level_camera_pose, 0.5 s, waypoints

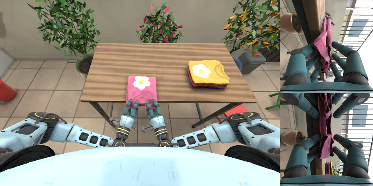R 58 554 244, -29 0 96, 0 -100 0, 29, tips 19 -20 131, 19 26 131, -19 23 131, -19 -24 131. L -34 553 245, 30 0 95, 0 -100 0, 28, tips 19 20 131, 19 -24 131, -19 -23 131, -19 23 131. Base. Head 0 60. Camera 568, 0 87 50, 100 0 0
R514638311471500596500400500029t500500500i500500500m500500500r500500500 L492638311530500595500400500028t500500500i500500500m500500500r500500500 B500500500 E500500

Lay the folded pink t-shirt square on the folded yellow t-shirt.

R514638311471500596500400500010t500510500i500489500m500491500r500511500 L492638311530500595499400500010t500490500i500509500m500510500r500489500
